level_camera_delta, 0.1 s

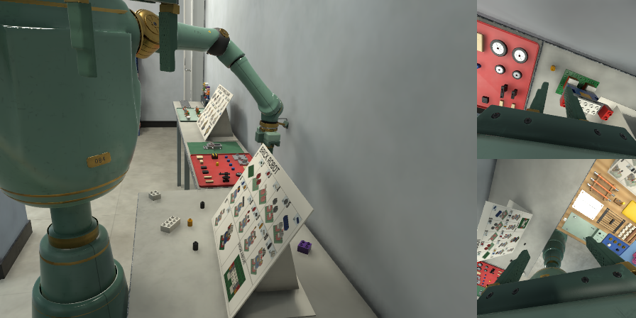R -129 39 429, 0 100 0, -56 0 -83, 110. L 127 433 1189, 0 100 0, 34 0 -94, 32. Base. Camera 567, 2 34 94, 100 -6 0

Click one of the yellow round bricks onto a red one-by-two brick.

R500500500 L501518509500467499500 B500500500
